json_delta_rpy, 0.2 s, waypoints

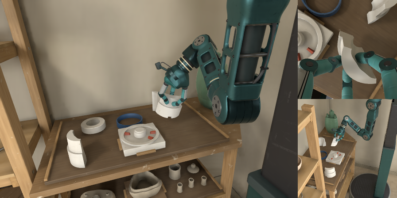R 417 16 149, 36 7 -93, 4 -100 -6, 21, tips 0 -15 151, 21 12 153, -14 8 151. Base. Camera -229 316 449, 88 -28 -38, -33 -94 -5

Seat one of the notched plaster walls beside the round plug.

{"arm": {"position": {"x": 0.9, "y": 2.2, "z": 2.1}, "rotation": {"roll": -0.9, "pitch": -2.3, "yaw": 2.5}, "grip": 0.04, "thumb": {"thumb_x": 1.0, "thumb_y": 13.6, "thumb_z": -6.9}, "index": {"index_x": -26.5, "index_y": -15.3, "index_z": -15.3}, "middle": {"middle_x": 20.9, "middle_y": -7.9, "middle_z": -12.0}}}
